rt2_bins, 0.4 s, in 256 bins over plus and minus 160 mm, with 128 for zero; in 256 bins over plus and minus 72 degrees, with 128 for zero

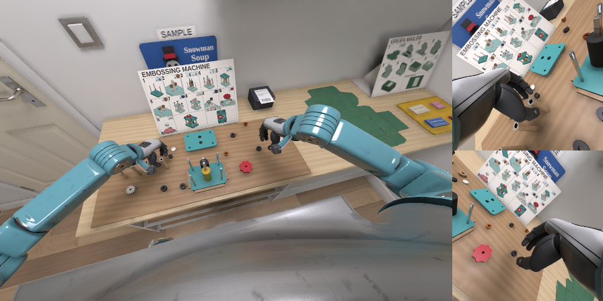R 379 -236 183, 0 0 -100, 100 8 0, 26, tips 15 26 124, 24 67 125, 7 67 126. L 460 164 95, 1 0 -100, -92 38 -1, 32, tips 15 -23 124, 23 -71 125, 6 -70 125. Base. Camera 112 -17 623, 52 -13 -85, -24 -97 0

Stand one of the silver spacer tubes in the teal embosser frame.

0 128 128 128 128 128 128 186 128 128 128 128 128 128 128 128 128 128 128 115 128 128 128 181 128 125 127 128 129 128 128 129 127 128 128 128
